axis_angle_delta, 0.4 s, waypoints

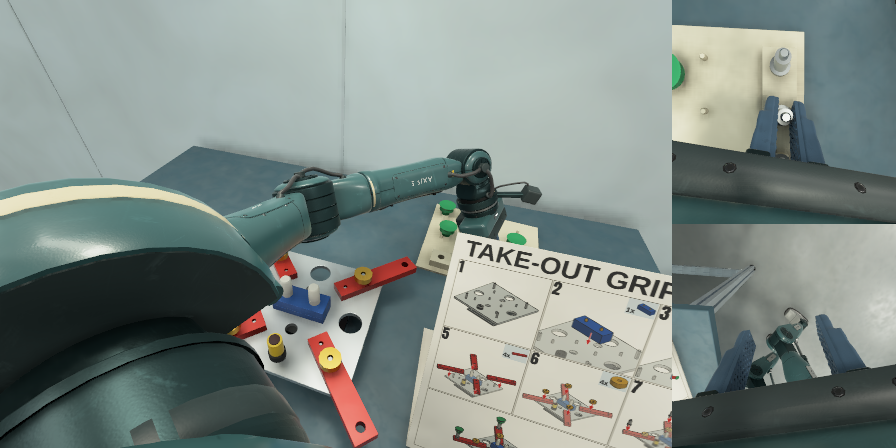R 310 -421 167, 0 0 -100, -68 -73 0, 60. L 611 203 48, 13 -48 -87, -97 -25 0, 13. Base. Head 50 40. Camera 84 65 522, 49 59 -64, 76 -64 0

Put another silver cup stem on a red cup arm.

right position: 0.0 0.0 0.0
left position: -0.3 0.4 4.7; rotation: -0.51 0.40 -0.76 0.7; gripper: 0.0
base: 0.0 0.0 0.0
